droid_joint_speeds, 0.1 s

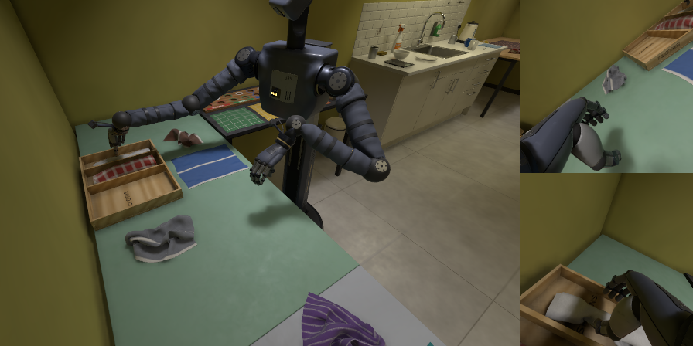R joints 48 31 -16 50 -11 -89 102, 621 -584 87, 22 -16 -96, -32 -94 9, 46, tips 15 16 124, 21 78 125, 4 77 126, -13 78 122, -27 80 110. L joints 28 45 -51 143 17 -87 54, 403 122 142, 13 -4 -99, -96 25 -14, 60, tips 15 -9 124, 21 -84 125, 4 -84 125, -13 -85 122, -28 -87 109. Torso joints 723. Base. Camera 996 567 732, -63 -48 -61, -62 78 2

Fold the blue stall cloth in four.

[0.00, 0.02, -0.10, -0.05, 0.08, 0.05, 0.07, 0.52, 0.000, 0.000, 0.000, 0.000, 0.000, 0.000, 0.000, 0.000, 0.000, 0.000, 0.000, 0.000, 0.000, 0.000, 0.000, -0.05, 0.01, -0.04, -0.03, -0.07, 0.08, 0.01, 0.38, 0.000, 0.000, 0.000, 0.000, 0.000, 0.000, 0.000, 0.000, 0.000, 0.000, 0.000, 0.000, 0.000, 0.000, 0.000, 0.069, 0.000, 0.000, 0.00]
